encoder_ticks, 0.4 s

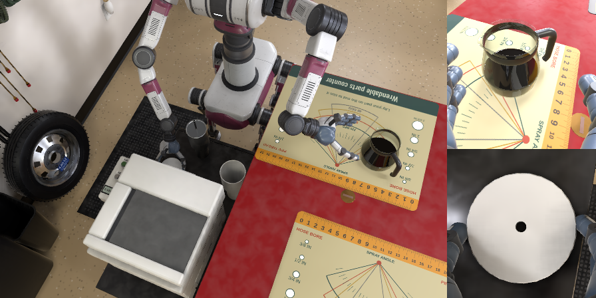R joints 59 16 65 51 12 22 2, 620 -134 17, 57 15 -81, 26 -96 0, 107, tips 0 -64 145, 23 79 145, 0 61 147, -23 79 145. L joints 142 33 8 88 86 93 45, 503 616 576, -29 87 -41, 95 31 -1, 119, tips 0 69 145, 23 -68 147, 0 -68 147, -23 -67 147. Torso joints 190. Camera 1240 551 1810, -40 -24 -89, -38 92 -8
2714,2226,2786,2628,2184,2303,2068,107,0,-64,145,23,79,145,0,61,147,-23,79,145,3663,2427,2135,3051,3026,3101,2556,119,0,69,145,23,-68,147,0,-68,147,-23,-67,147,190

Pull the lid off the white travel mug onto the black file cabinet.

2713,2223,2784,2622,2186,2301,2067,93,0,-40,148,23,78,145,0,19,145,-23,78,145,3633,2453,2095,2960,3026,3118,2534,118,0,69,145,23,-67,147,0,-67,147,-23,-67,147,190
